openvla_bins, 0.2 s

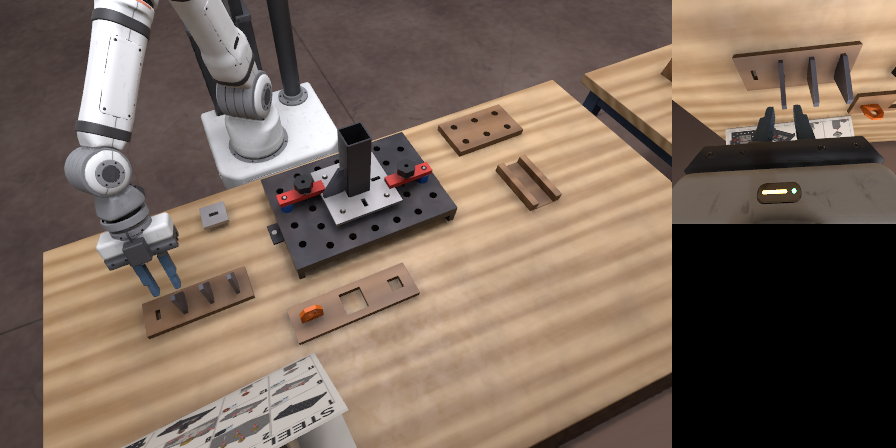R -300 106 707, 21 82 53, 92 -34 17, 26. Base. Camera 1522, -5 -55 -83

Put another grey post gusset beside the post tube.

129 135 141 128 128 128 61 128 128 128
